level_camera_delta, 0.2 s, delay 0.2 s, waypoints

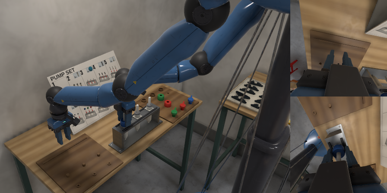R -73 780 976, -1 100 0, -63 -1 77, 42. L -329 822 896, 0 100 0, 66 0 76, 30. Base. Camera 1710, 1 55 83, 100 -2 0

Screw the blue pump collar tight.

R500499500500500500498 L500500500500500501500 B500500500
